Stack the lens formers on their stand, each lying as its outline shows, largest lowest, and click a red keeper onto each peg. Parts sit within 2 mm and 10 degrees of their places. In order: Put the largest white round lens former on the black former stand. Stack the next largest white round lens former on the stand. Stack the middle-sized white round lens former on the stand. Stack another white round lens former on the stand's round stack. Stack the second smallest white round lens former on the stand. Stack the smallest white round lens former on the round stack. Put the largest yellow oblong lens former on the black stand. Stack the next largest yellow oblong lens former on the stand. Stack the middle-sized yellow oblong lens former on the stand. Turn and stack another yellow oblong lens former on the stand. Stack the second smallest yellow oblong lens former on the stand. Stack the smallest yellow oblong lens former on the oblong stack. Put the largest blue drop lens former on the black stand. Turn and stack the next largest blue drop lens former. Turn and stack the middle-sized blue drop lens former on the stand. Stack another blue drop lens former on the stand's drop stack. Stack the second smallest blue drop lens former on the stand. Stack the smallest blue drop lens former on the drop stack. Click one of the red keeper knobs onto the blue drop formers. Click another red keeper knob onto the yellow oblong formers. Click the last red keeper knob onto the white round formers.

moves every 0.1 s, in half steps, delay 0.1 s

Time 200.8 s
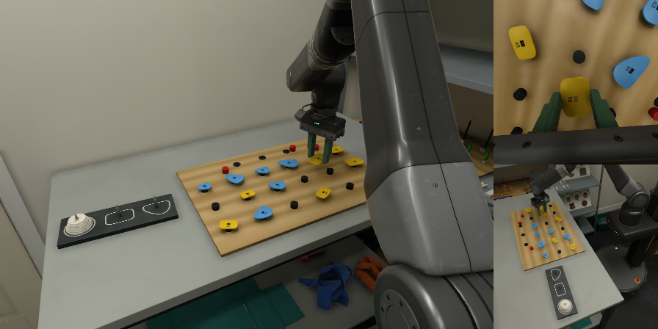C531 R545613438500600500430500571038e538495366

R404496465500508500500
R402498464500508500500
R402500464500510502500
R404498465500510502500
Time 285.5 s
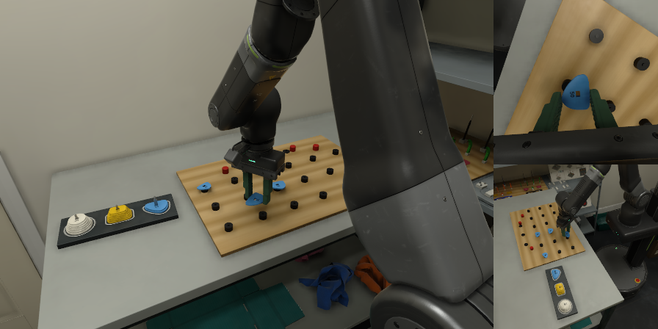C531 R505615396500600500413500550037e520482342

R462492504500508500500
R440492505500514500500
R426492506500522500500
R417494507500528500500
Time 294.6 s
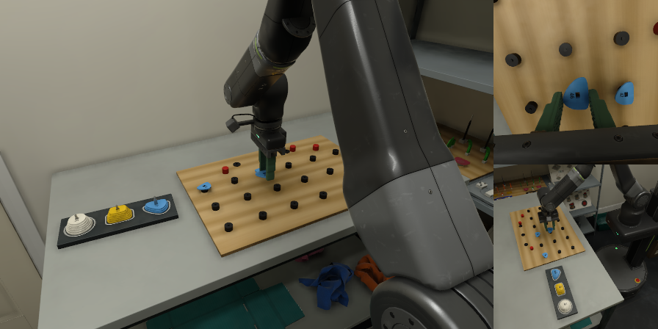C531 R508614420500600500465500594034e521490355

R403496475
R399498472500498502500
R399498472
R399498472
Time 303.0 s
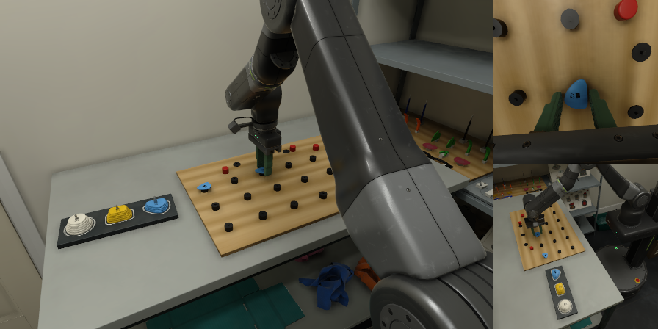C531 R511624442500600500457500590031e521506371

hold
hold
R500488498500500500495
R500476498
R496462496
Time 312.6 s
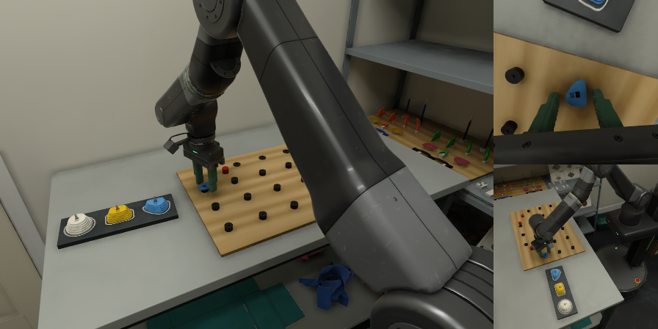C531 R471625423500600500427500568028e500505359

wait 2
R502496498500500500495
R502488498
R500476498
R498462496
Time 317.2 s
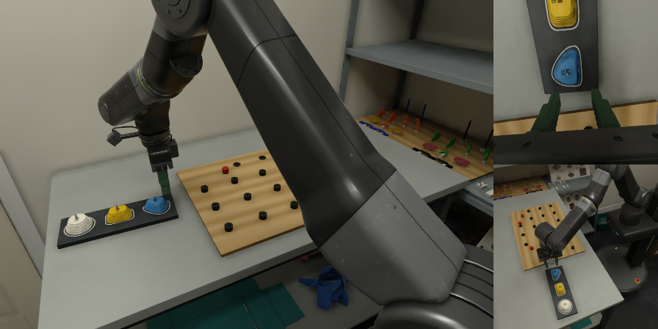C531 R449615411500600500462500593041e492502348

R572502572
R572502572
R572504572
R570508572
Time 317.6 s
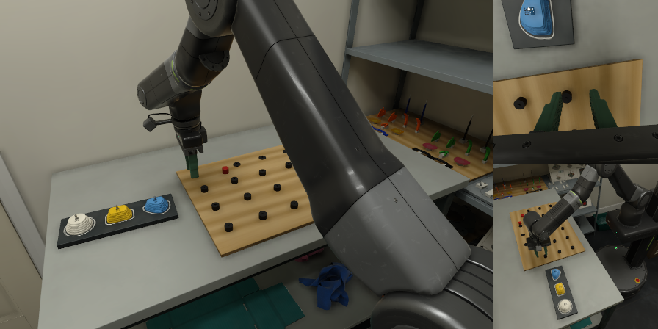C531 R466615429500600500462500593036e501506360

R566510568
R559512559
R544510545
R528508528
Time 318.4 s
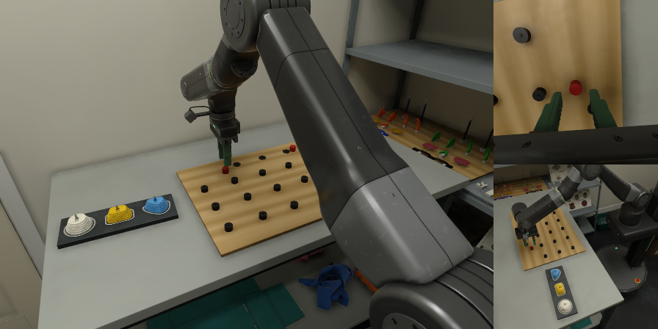C531 R483618446500600500462500593036e507512370

hold
hold
R498500498
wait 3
R502512498
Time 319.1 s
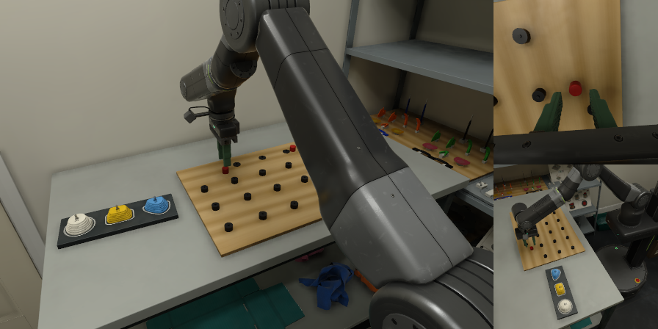C531 R482618446500600500462500593036e507512370

R500524498500502500500
R500526498
R500520498
R502514498
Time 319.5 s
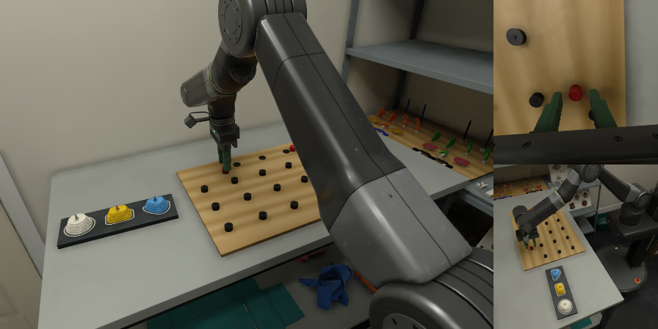C531 R482623446500600500463500593036e506514371

R502510498
hold
hold
R500498500500500502475
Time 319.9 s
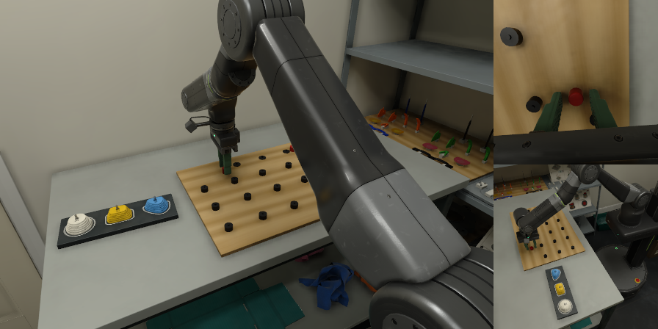C531 R482625445500600500463500593036e506515372

hold
hold
hold
hold
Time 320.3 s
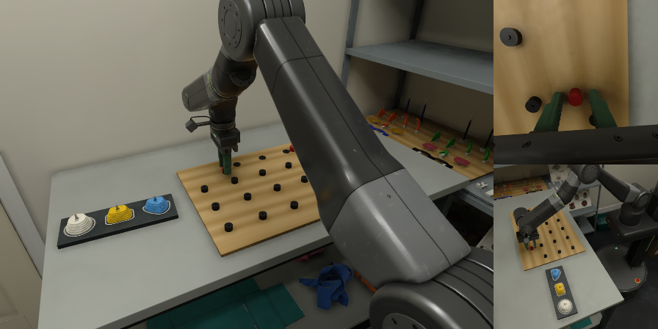C531 R482625446500600500463500593036e506515372

hold
hold
R502490498
R502482498
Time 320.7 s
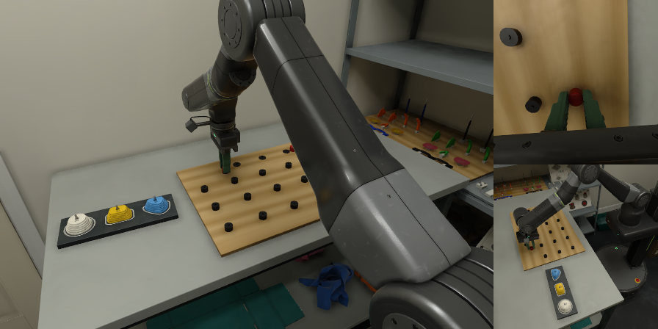C531 R482625446500600500463500593019e506515371

R500468498
R500458498
R496452492
R491456487
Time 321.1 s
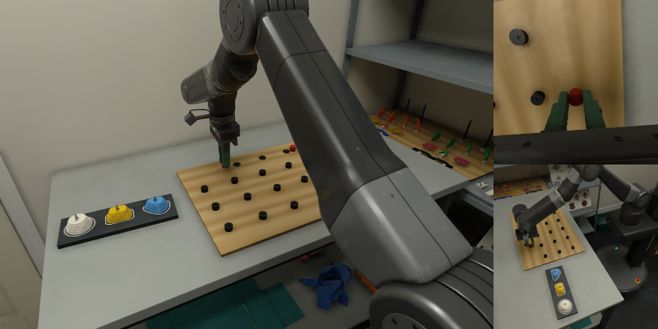C531 R482618445499600500463500593019e507511369

R487470485
R487486485
R493496490
R498498494
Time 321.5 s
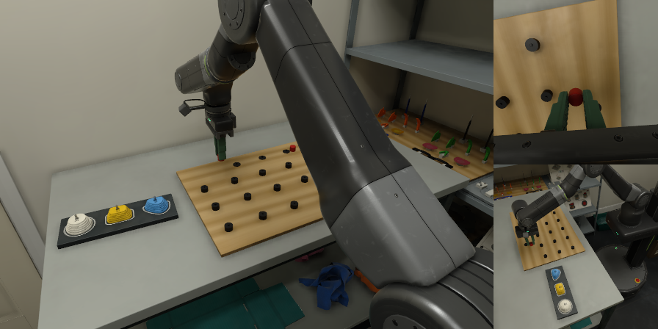C531 R479613443500600500463500593019e507508366

hold
hold
R485494483
R468490466
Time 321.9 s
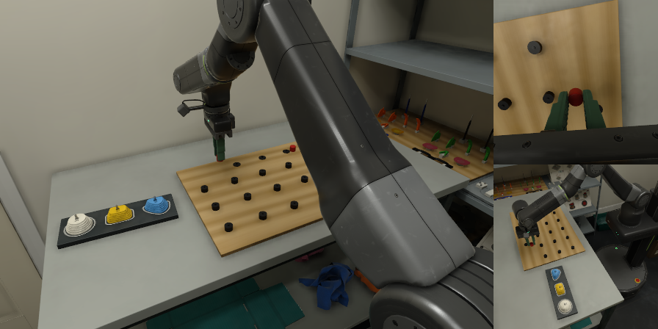C531 R479613442500600500463500593019e507508366

R451490447
R438492434
R430494426
R428498422
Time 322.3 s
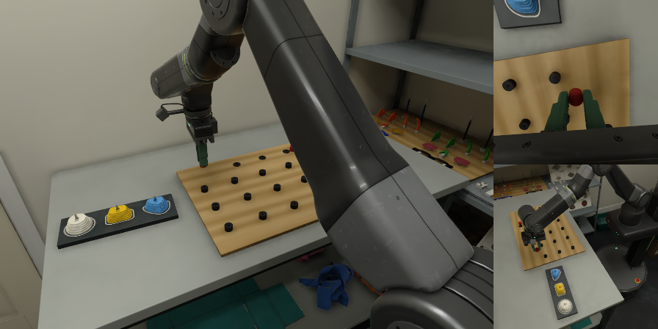C531 R465611428500600500463500593019e500503357

R426500422
R426498424
R432502426
R440508435
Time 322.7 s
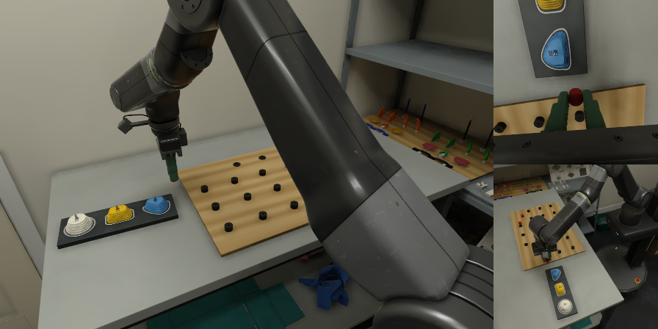C531 R448611411500600500463500593019e492501347

R457514451
R476516471
R491510487
R498502496
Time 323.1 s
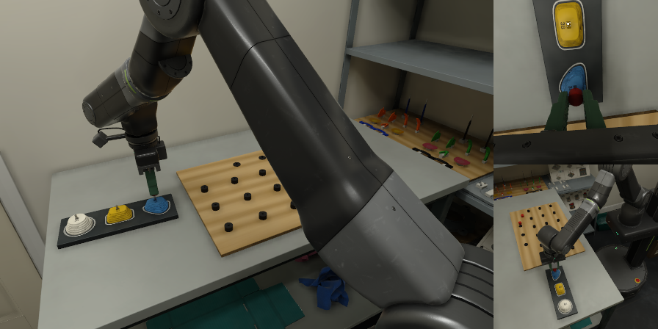C531 R441615404500600500463500593019e488502344

hold
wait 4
R504496500
hold
hold
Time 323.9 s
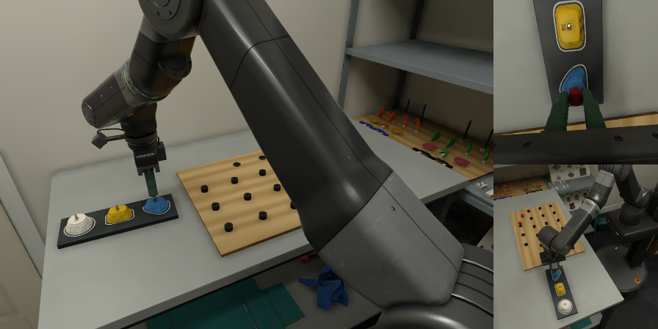C531 R441614404500600500463500593019e488502344

hold
R502504500
R504510500500500498500
R504514500
R502512498
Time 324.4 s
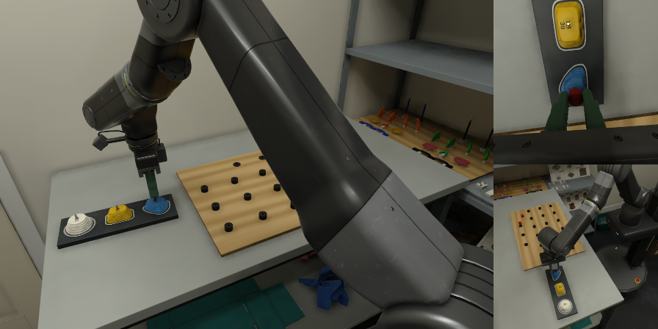C531 R441616404501600500463500593019e487504345

R502510498
R502510498
R502508500
R502506500
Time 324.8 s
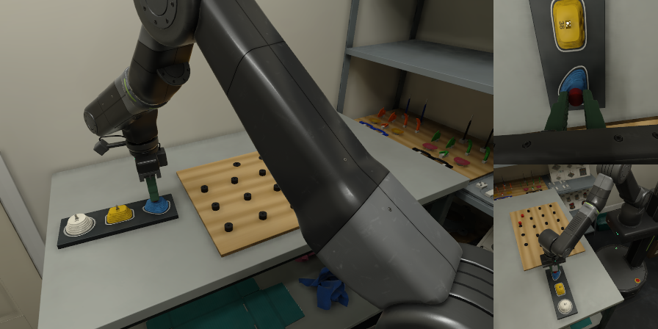C531 R441619404501600500463500593019e487504345

hold
hold
R502502500
R502498500
R502496500
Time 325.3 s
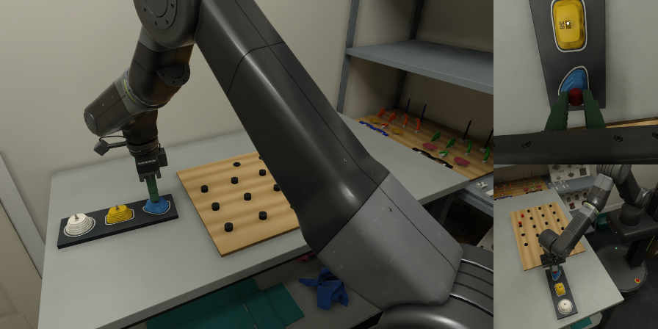C531 R441619404501600500463500593019e487505346

hold
hold
R502494500502498500515
hold
R502494500500500502500
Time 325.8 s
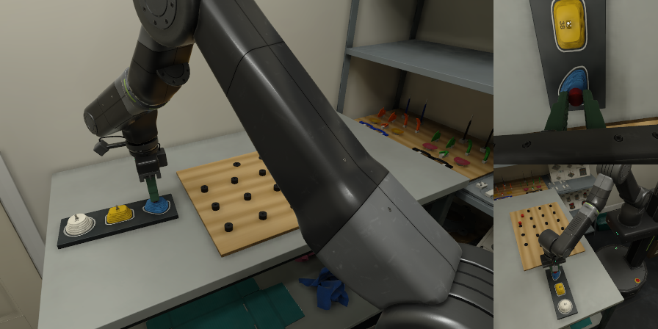C531 R441619404501600500462500593019e487505345

hold
hold
hold
R508492502
R514474507
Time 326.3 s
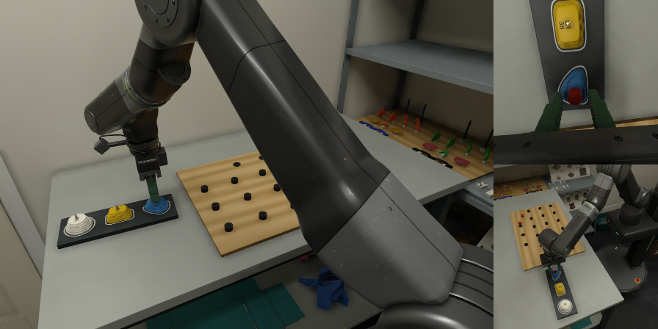C531 R441618404500600500463500593034e487504345

R533466522
R558474543500500500505
R575486558
R581496563
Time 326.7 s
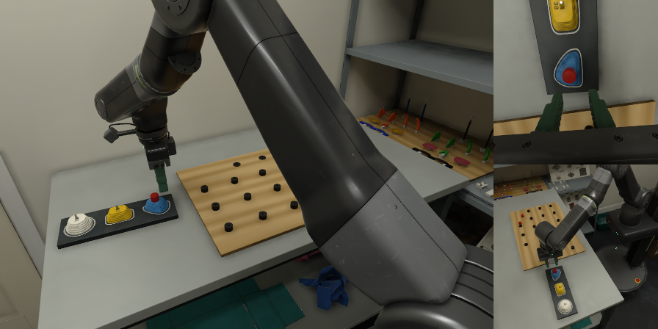C531 R448613410500600500463500593034e492501347

R583498563500500500497
R584500565
R584500565
R584500565
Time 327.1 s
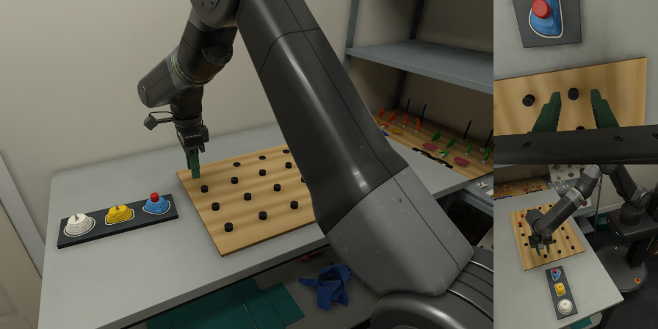C531 R466612424500600500463500593039e501501355

R585500563
R584500565
R584500565
R583500565
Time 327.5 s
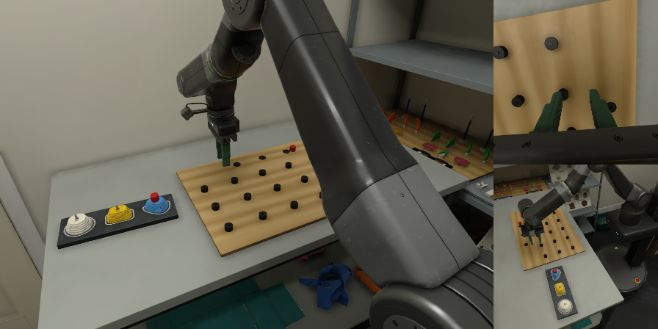C531 R487613440500600500463500593036e512505366

R583500563
R585500563
R584500565
R583500565
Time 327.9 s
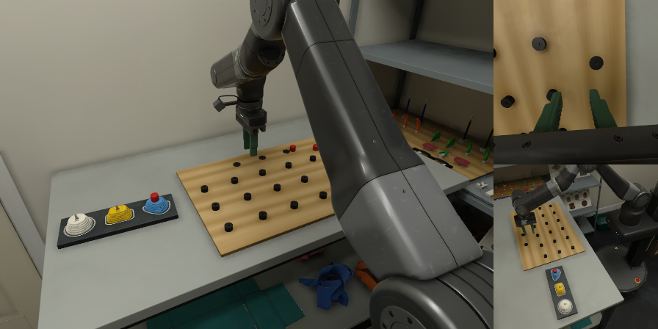C531 R506613455500600499462500593036e521511375

R583502563
R583504563
R579508561
R573516556
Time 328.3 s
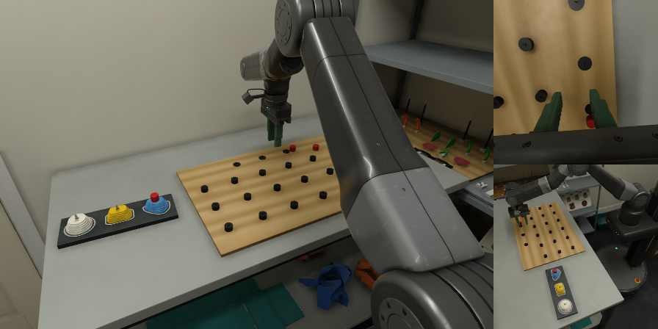C531 R524614469500600499463500593036e530521385

R560518545
R540514530
R521508517
R510502507
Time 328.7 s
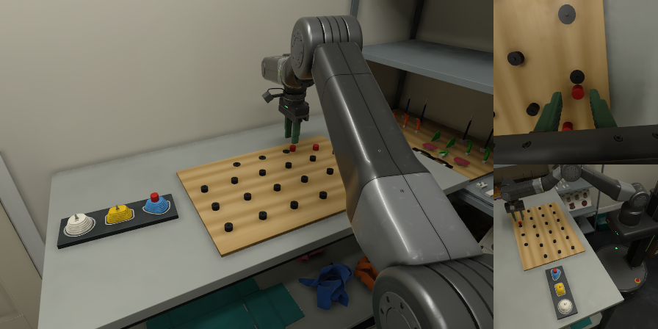C531 R535618477500600499463500593036e534529390

hold
R498498496
hold
hold
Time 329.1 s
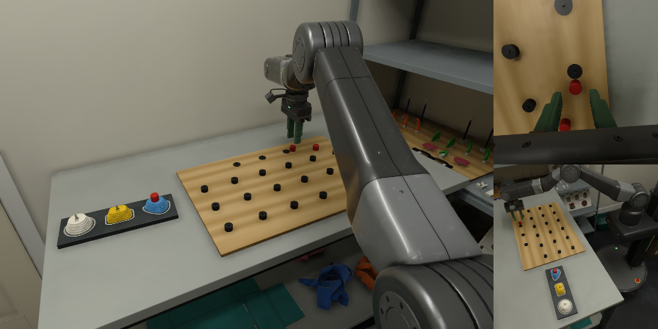C531 R537618478500600500463500593036e535530390

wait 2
R496498496
hold
R498498498
hold
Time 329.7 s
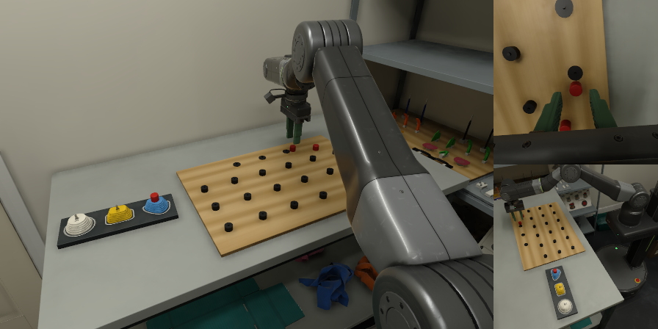C531 R536618478500600500463500593036e535530390

hold
R500512498
R500526498502500500500
R500528498
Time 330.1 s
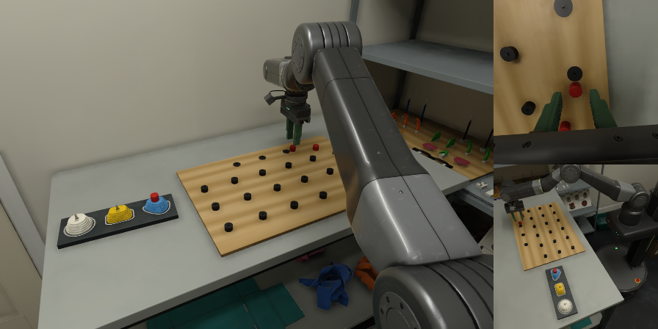C531 R536621478500600500463500593036e535531391

R500520498
R500514498
R500510498
hold
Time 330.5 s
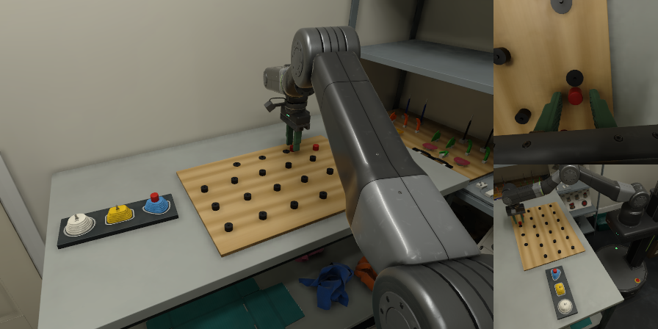C531 R536625478500600500463500593036e535533391

hold
R500498498500500500475
hold
hold
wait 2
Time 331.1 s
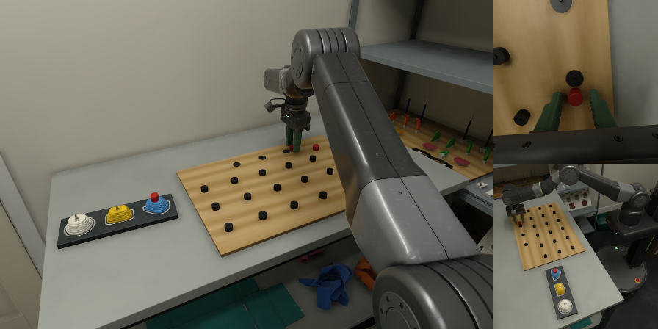C531 R537626478500600500463500593019e535533391

hold
R500496498
R500490498
R500480498
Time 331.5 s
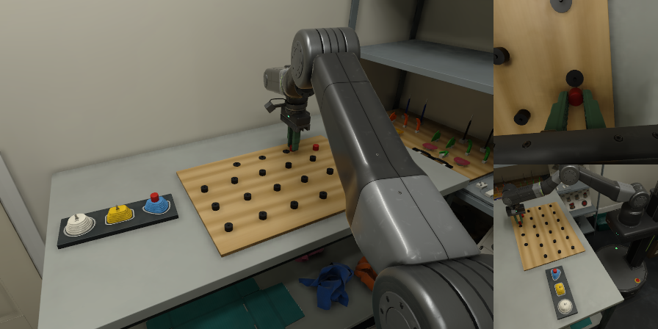C531 R537625478500600500463500593019e535533391

R498466498
R498452496
R494446494
R489450489
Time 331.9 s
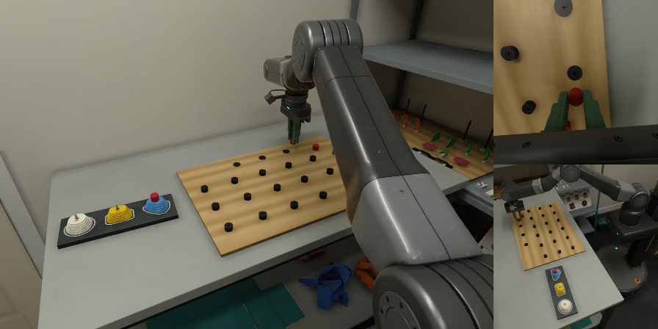C531 R536616478500600500463499593019e535528389

R483466485
R483484485
R489496489
R496498496
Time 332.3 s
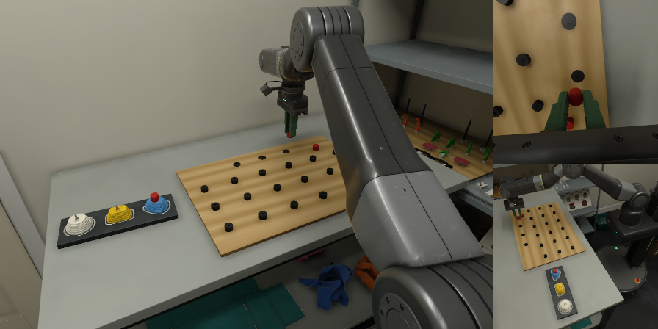C531 R533611476500600500463500593019e533524387

R500498498
hold
R496498496
R483498485
R464496472
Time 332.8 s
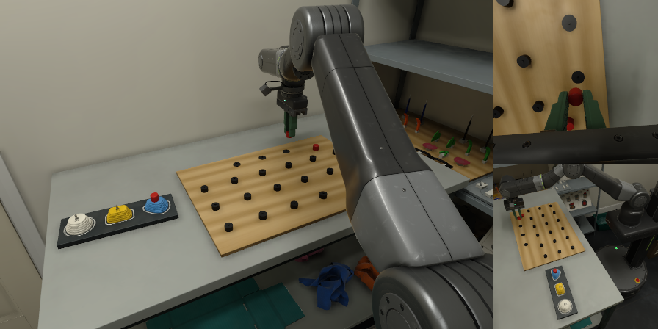C531 R532611475500600500463500593019e532523386

R442494457
R425496444
R415498437
R414498435
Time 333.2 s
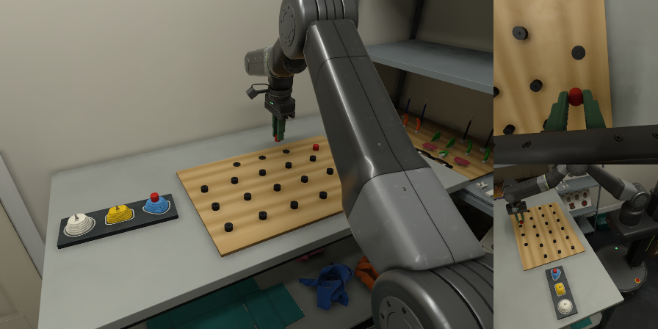C531 R518611465500600501463499593019e525514379

R414498435
R414498435
R414498435
R414498435
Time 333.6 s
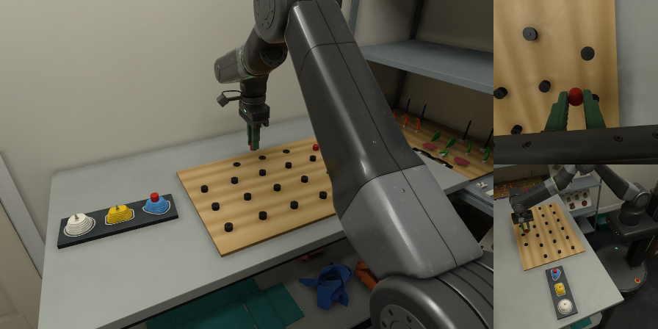C531 R499611452500600501463499593019e515508370

R414496435
R416498435
R416498435
R416498435
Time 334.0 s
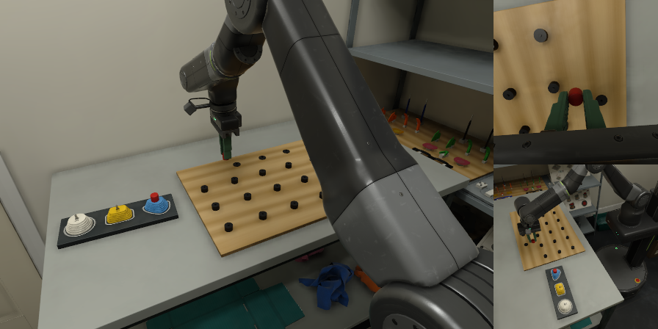C531 R482611439500600501463499593019e508505364

R414498435
R414500435
R415498437
R415498437
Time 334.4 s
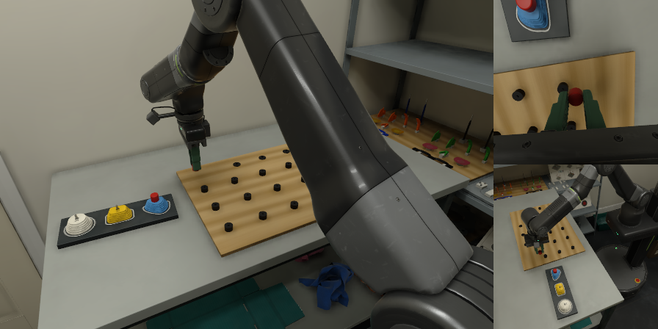C531 R460611424500600501463499593019e496503354

R416498435
R416498435
R416498435
R415500437
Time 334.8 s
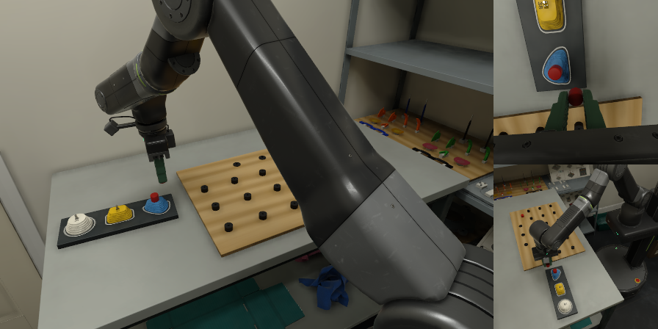C531 R440611410500600501463499593019e487504345

R421504441
R431508446
R450512461
R469516476
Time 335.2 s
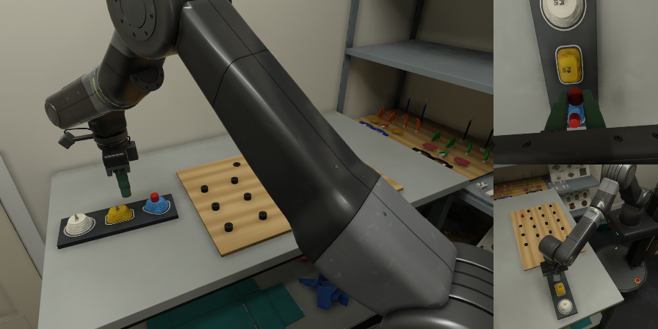C531 R423613398500600501463500593019e479508340

R487508489
hold
R504498498
hold
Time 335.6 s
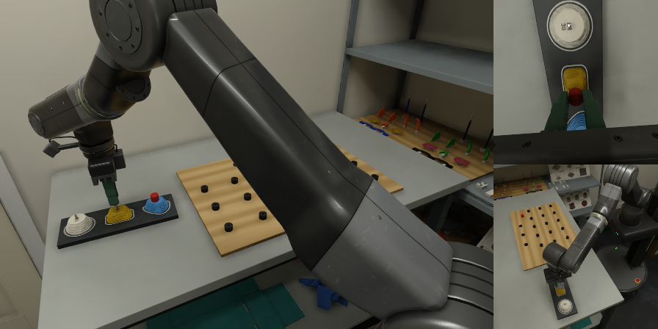C531 R420614396500600501463499593019e478509339

hold
hold
R504498500
R506498500
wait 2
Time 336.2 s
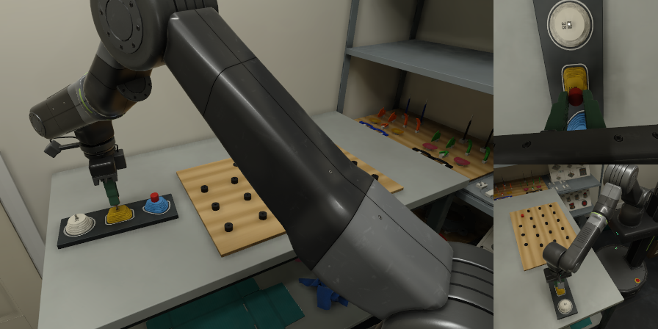C531 R421615396500600500463500593019e478509339

hold
R502504500
R502510500
R502512500
R502512498
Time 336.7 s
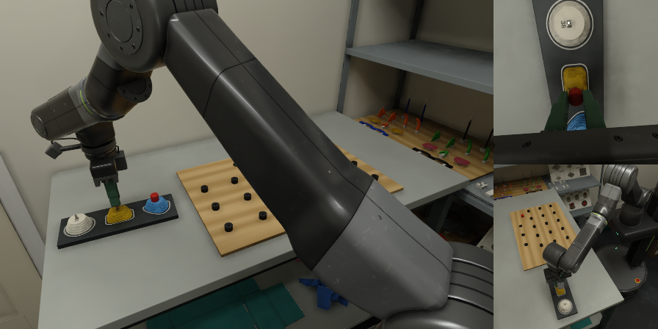C531 R421616396500600500463500593019e478510340

R502510498
R502508500
R502506500
R502506500
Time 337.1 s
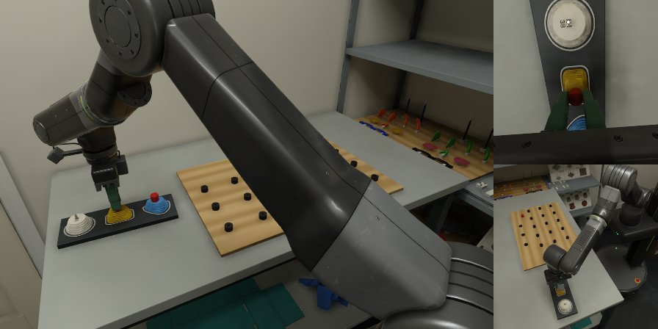C531 R421619396500600500463500593019e477511340

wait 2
R502500500
R502498500
R502496500
hold
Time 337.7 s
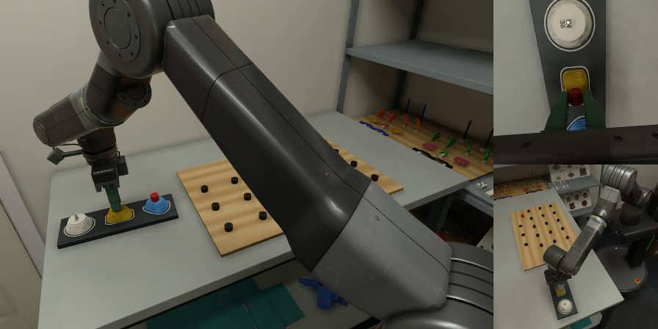C531 R420619396500600500462500593019e477511340

R504494500500500500500
hold
hold
R502494500500500500515
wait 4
